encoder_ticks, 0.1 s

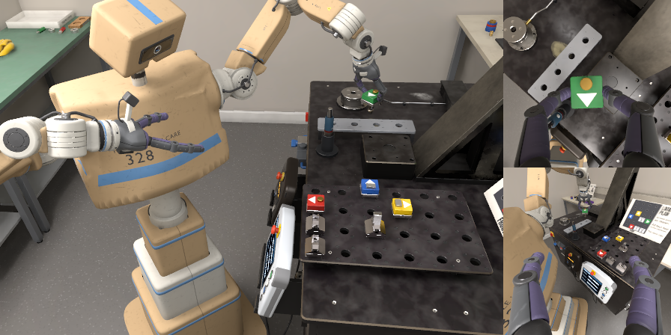R joints 107 42 -66 116 -37 33 -158, 289 -4 1324, -13 92 -37, 99 12 -6, 126, tips 0 -74 146, 0 74 147. L joints 16 137 -29 107 -74 16 -81, 175 686 1145, -4 42 -91, 100 9 0, 42, tips 0 29 146, 0 -30 147. Torso joints 535. Base. Camera 1044 -245 1827, -69 38 -62, 51 86 -5
3268,2530,1302,3373,1626,2428,246,126,0,-74,146,0,74,147,2233,3602,1722,3260,1211,2226,1127,42,0,29,146,0,-30,147,535,0,0,2048

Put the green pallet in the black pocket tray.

3266,2532,1301,3370,1626,2431,242,126,0,-74,146,0,74,147,2228,3604,1728,3260,1210,2229,1128,27,0,15,142,0,-9,140,535,4,-2,2045
